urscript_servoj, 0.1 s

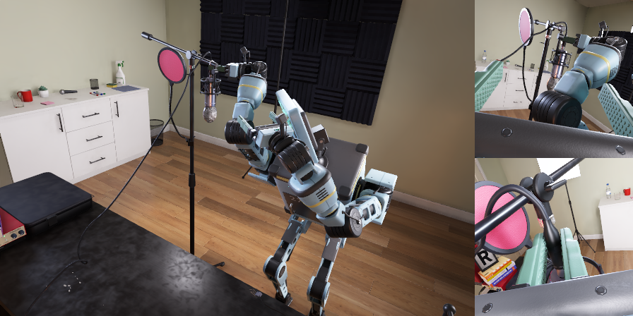R joints 164 0 13 109 107 95 -54, 187 -517 641, 36 -93 2, -93 -36 -5, 17. L joints 131 -7 -29 63 -47 63 -37, 466 -123 560, -45 -86 26, -88 47 1, 110. Torso joints 227. Camera 1320 334 855, -78 -47 -41, -54 84 6
servoj([2.8697, -0.0043, 0.2198, 1.9083, 1.8608, 1.6606, -0.9446]) # right
rq_move(215) # right
servoj([2.2887, -0.1188, -0.5001, 1.0976, -0.8248, 1.0939, -0.6390]) # left
rq_move(0) # left
set_torso([0.227])

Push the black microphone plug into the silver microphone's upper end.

servoj([2.8674, -0.0047, 0.2205, 1.9184, 1.8622, 1.6604, -0.9482]) # right
rq_move(234) # right
servoj([2.2886, -0.1185, -0.5002, 1.0984, -0.8249, 1.0936, -0.6386]) # left
